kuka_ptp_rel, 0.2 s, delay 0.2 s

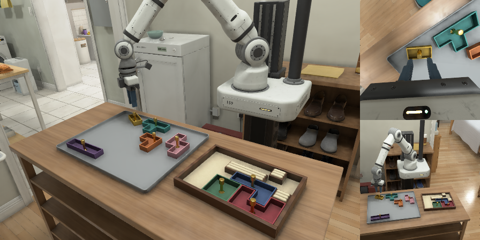R joints 45 34 106 0 41 -18, 427 -366 956, 0 1 -100, 47 88 1, 32. Torso joints 555. Base. Camera 1131 409 1378, -71 -54 -45, -58 81 -6

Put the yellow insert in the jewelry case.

PTP_REL {A1 -0.04, A2 0.24, A3 -0.14, A4 -0.02, A5 -0.09, A6 0.06}
